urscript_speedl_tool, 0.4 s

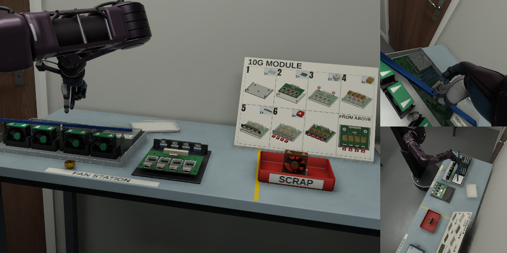R -341 330 1124, -11 99 -2, -12 0 99, 30, tips 13 20 104, 20 61 105, 5 62 105, -9 34 55, -18 33 50. Base. Camera 447, 2 31 95, 100 -5 0

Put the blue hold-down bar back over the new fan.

speedl(in_tool([0.001, 0.008, 0.015, 0.00, 0.00, -0.02]), a=5)
rq_move(156)
set_thumb([-0.002, -0.013, 0.002])
set_index([0.000, 0.006, 0.000])
set_middle([0.000, 0.000, 0.000])
set_ring([0.000, 0.000, 0.000])
set_little([-0.002, 0.000, 0.001])
set_base([0.000, 0.000, 0.000])
